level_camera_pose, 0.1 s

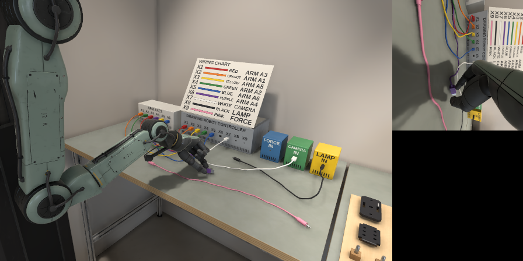R 49 460 819, 69 71 -14, 20 0 98, 11, tips 19 35 149, 20 78 150, 8 53 90, -13 48 80. Base. Camera 493, 2 36 93, 100 -4 0
R512615455569571486520500598011t500500500i500500500m500500500r500500500 B500500500

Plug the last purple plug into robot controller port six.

R513615456569571486520500598011i500499500r500500501
